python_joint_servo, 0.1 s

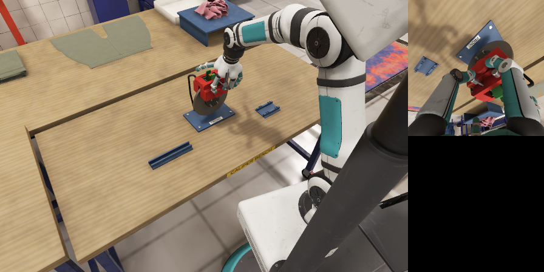R joints -6 20 100 1 42 -3, 659 67 220, 30 4 -95, 94 14 30, 150, tips 0 -15 148, 42 -14 151, 69 94 130, -69 95 130, -48 -14 152. Torso joints 625. Base. Camera -167 412 892, 64 -20 -74, -32 -95 -2
arm.servo_j([-0.104, 0.350, 1.749, 0.021, 0.736, -0.055])
arm.gripper.move(0.150)
arm.move_thumb(0.000, -0.015, 0.148)
arm.move_index(0.042, -0.014, 0.151)
arm.move_middle(0.069, 0.094, 0.130)
arm.move_ring(-0.069, 0.095, 0.130)
arm.move_little(-0.048, -0.014, 0.152)
torso.move(0.625)
base.move(0.000, 0.000, 0.000)

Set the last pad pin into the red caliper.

arm.servo_j([-0.099, 0.351, 1.747, 0.032, 0.733, -0.075])
arm.gripper.move(0.148)
arm.move_thumb(0.000, -0.013, 0.143)
arm.move_index(0.052, -0.017, 0.151)
arm.move_middle(0.068, 0.094, 0.130)
arm.move_ring(-0.069, 0.095, 0.129)
arm.move_little(-0.054, -0.016, 0.152)
